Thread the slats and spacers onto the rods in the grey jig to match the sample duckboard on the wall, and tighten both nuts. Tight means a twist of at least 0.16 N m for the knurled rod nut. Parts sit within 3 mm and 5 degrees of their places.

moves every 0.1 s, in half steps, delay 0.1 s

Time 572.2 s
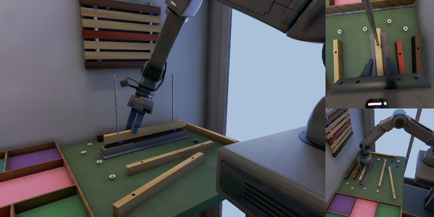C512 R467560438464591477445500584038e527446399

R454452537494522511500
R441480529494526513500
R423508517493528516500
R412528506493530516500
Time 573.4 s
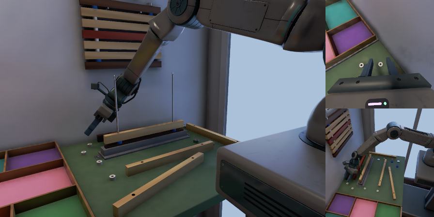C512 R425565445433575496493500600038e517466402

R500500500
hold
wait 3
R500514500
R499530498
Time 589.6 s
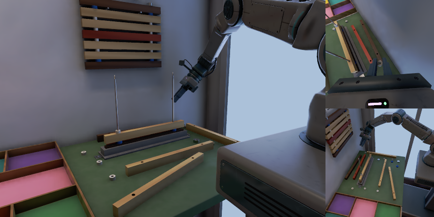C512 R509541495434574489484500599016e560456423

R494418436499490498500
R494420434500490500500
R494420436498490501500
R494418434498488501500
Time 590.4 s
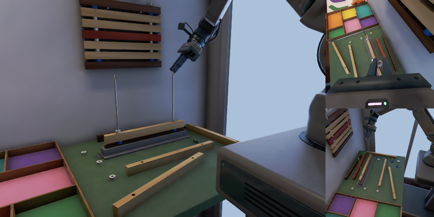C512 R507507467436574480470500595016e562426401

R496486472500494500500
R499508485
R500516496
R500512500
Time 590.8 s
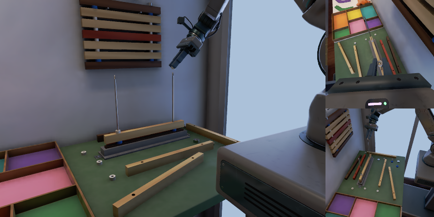C512 R507507463437574478468500595016e562424398

hold
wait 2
R498502501
R496506501
R496508501
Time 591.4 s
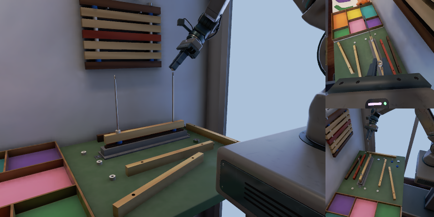C512 R506508463437575479468500595016e561424399

R498508501
R500508500
R500508500
R500506500
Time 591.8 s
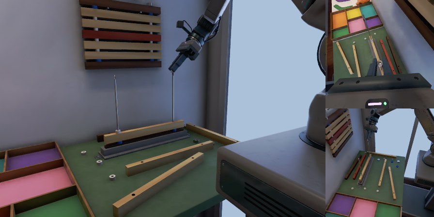C512 R506510463437574479468500595016e561425400

hold
hold
hold
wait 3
R500516500
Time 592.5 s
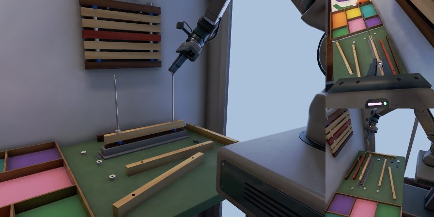C512 R506510463437574479468500595016e561425400

R500534500
R498558501e488520518
R499574498
R499584498
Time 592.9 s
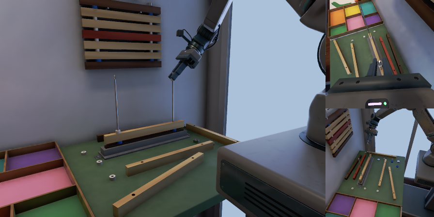C512 R506522463437574478468500595016e559429404

R500588500
R500590500
R500588500
R502584499
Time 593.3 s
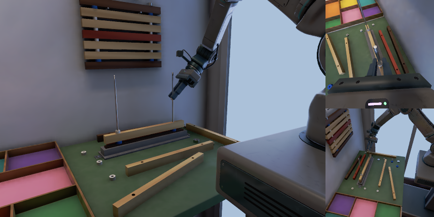C512 R506541463437574478468500595016e558438411

R501580497
R501568497
R500554500
R500536500
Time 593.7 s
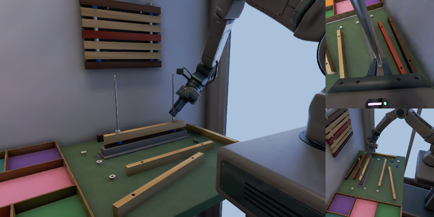C512 R506556463437574478468500595016e557447417

R500524500
R501510502
hold
R502500499
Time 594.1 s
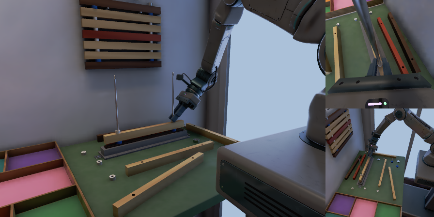C512 R506559463437574479468500595016e557449419

hold
R500500500500500500523
hold
hold
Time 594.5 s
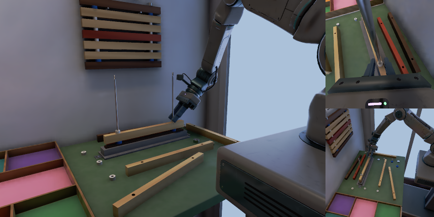C512 R506559463437574479468500595039e557449419

hold
R503498501
R517488504
R533478507
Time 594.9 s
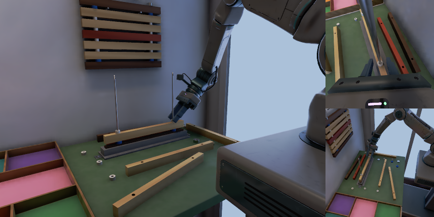C512 R508558464437575479468500595039e558448418

R549474500
R556474485
R541486456499498498500
R518500429500496496500e497462471
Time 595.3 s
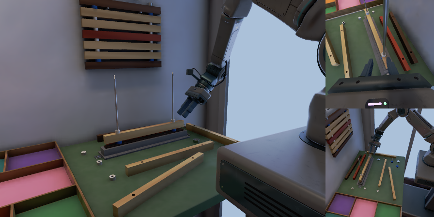C512 R518554458438575478467500594039e563442416

R491512411503492492500
R473516403504488488500
R458518403505486485500
R449518406505486485500
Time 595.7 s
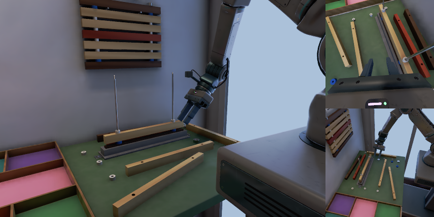C512 R511557437446581476459500591039e557435408

R448518409506488487500
R452518409506488487500
R452518409506486487500
R451518412508486486500
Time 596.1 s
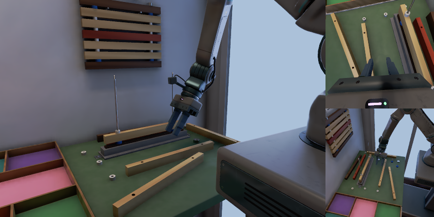C512 R500562417457587475450500587039e547431400

R456518420508488488500
R466516434505490492500
R476512454503494492500
R482508470502496495500
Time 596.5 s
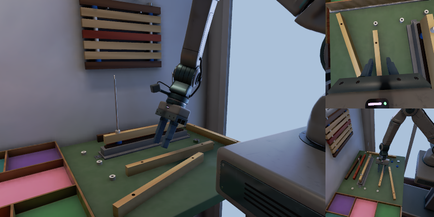C512 R494565405464590476445500584039e539430393

R492504484
hold
hold
hold
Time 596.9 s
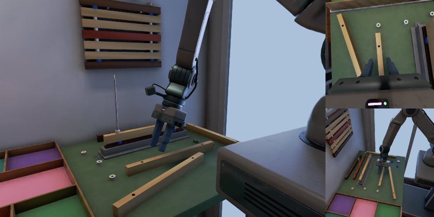C512 R493565403465591476445500583039e538430392

hold
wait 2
R497514499
R496528500
R497534499
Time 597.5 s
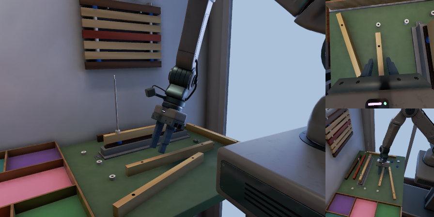C512 R492568403465591476445500583039e537432394

R499532498
R499526498
R499522498
R500518500
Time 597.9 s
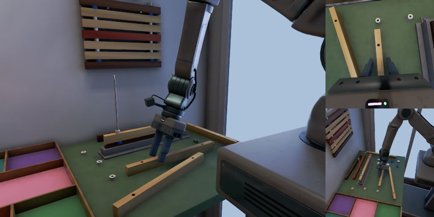C512 R492575403465591476444500583039e537437399

R500512500
R500508500
R500506500
hold
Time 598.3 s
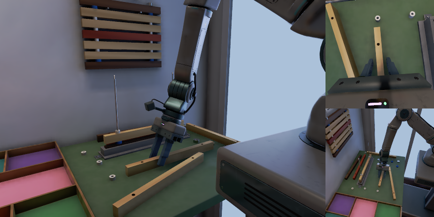C512 R492576403465591476445500583039e536439400

hold
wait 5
R500500500500500500462
hold
hold
